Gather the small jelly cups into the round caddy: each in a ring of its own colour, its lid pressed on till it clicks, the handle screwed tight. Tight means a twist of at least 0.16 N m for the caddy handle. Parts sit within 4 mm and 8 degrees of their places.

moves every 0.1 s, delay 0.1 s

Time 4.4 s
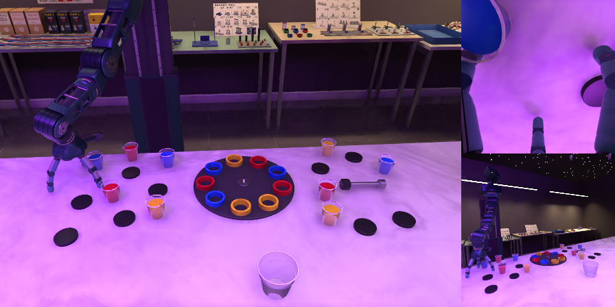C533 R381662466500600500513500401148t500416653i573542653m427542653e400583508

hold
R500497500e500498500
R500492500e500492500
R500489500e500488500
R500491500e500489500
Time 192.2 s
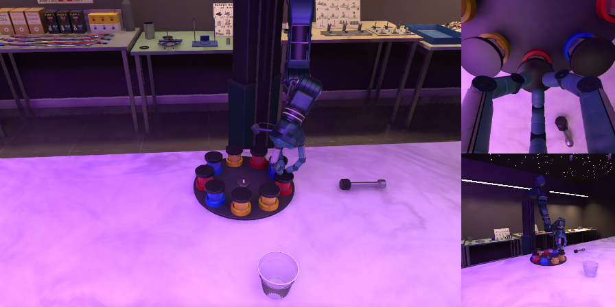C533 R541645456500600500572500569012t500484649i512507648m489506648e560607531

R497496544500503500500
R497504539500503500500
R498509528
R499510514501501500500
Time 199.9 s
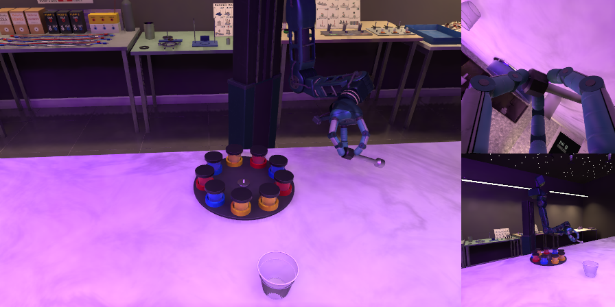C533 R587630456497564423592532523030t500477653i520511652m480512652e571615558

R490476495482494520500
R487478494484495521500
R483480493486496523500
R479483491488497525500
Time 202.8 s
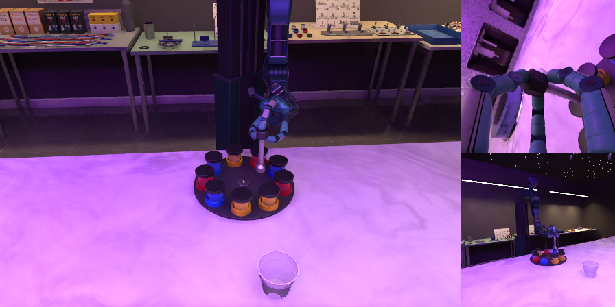C533 R519614457459517410508599515030t500477653i520511652m479512652e544615576

Ri480490489 B464500500
Ri480490489 B479500500
Ri480490490
Ri480490490
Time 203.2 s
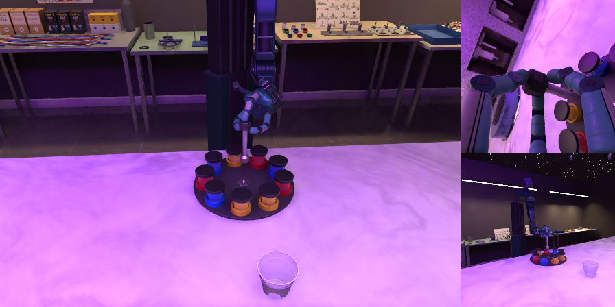C533 R512614465459517410508599515030t500478653i520511652m479512652e537615584

Ri480490490
Ri480490490
Ri480490490
Ri480490489
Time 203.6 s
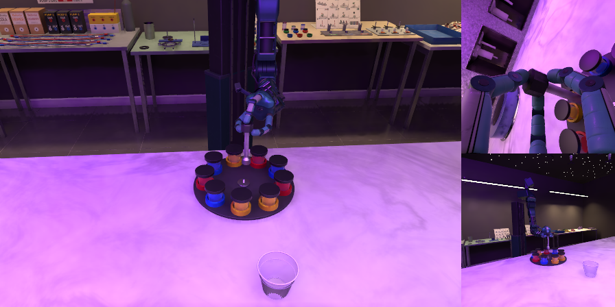C533 R514614463459517410507598516030t500478653i520511652m479512652e537615584

Ri480490489
Ri480490490m517491492
Ri480490490
Ri480490490
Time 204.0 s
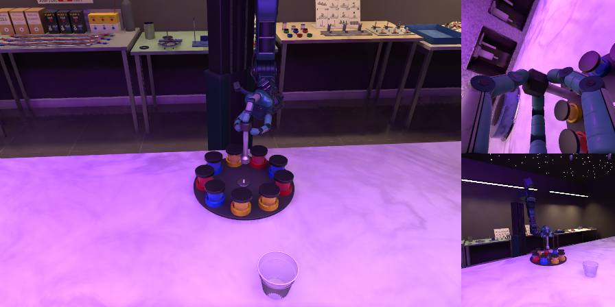C533 R513614463459517410507598516030t500478653i520511652m479512652e537615584

R500504501i480490490
R499513501i480490490
R500519500i480490490
R500520500i480490490
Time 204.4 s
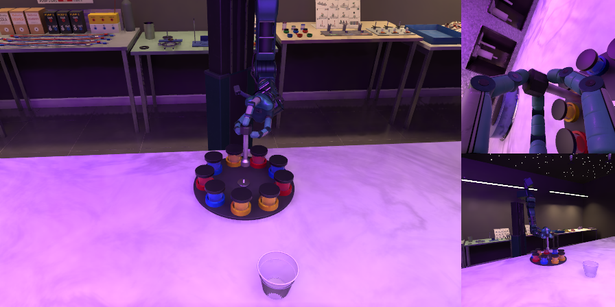C533 R513618464459517410507598516030t500478653i520511652m479512652e537615583

R501516500i480490490m517491492
R500508500i480490490m517491492
Ri480490490m517491492
Ri480490490m517491492
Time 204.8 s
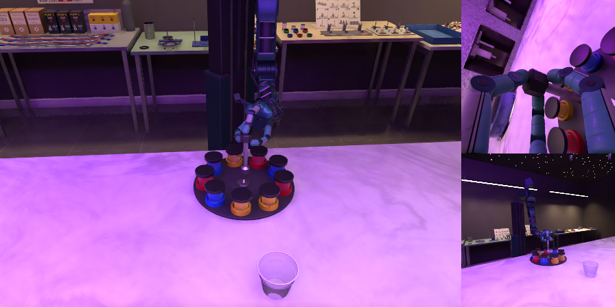C533 R513623463459517410507599516030t500478653i520511652m479512652e537615582

Ri480491490m517491492
R500503500i479491490m517491492
R499509500499500500500i479491490m517491492
R498512501498500501500i479491490m517491492
